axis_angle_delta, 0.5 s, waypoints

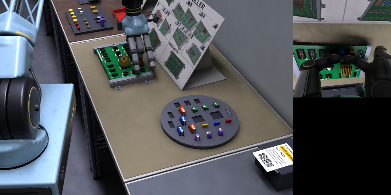R 347 685 50, 4 -12 -99, 31 -94 12, 6, tips 0 -15 157, 30 107 171, 0 14 160, -30 103 172. Camera 346 -684 919, 2 79 -62, 100 -3 0

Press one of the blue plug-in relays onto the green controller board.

position: 0.0 0.0 0.0; rotation: -0.57 0.81 0.15 0.1; gripper: 0.8; thumb: 0.0 -0.1 0.0; index: 0.0 -0.1 0.1; middle: 0.0 0.1 0.0; ring: 0.0 -0.4 0.2
